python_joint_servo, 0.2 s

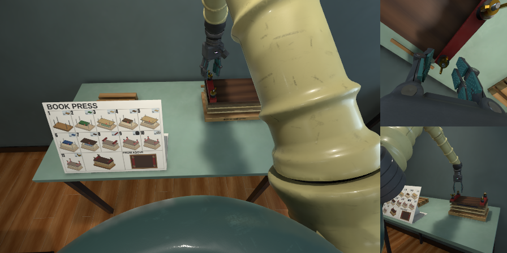R joints 129 -8 -18 89 26 -46 145, 833 -302 188, 0 0 -100, -18 98 0, 54. Torso joints 681. Head -14 52. Camera 123 -19 722, 60 -15 -78, -25 -97 0
arm.servo_j([2.258, -0.134, -0.311, 1.548, 0.456, -0.800, 2.530])
arm.gripper.move(0.054)
torso.move(0.681)
head.move(-0.251, 0.902)

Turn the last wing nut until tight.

arm.servo_j([2.273, -0.080, -0.247, 1.548, 0.344, -0.776, 2.258])
